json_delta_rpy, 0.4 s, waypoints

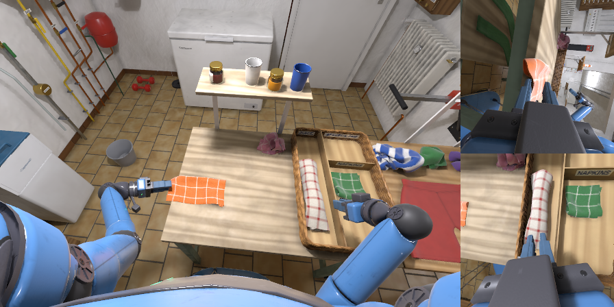R 388 -328 185, 50 18 -85, 27 -96 -5, 13. L 473 318 22, 38 -87 -32, 0 -34 94, 26. Base. Head 6 54. Camera 103 7 817, 58 6 -81, 10 -99 0

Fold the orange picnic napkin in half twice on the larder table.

{"right": {"position": {"x": 0.0, "y": -0.1, "z": 0.0}}, "left": {"position": {"x": 0.6, "y": -10.6, "z": -2.4}}, "base": {"forward": 0.0, "left": 0.1, "turn_left": 0.0}}
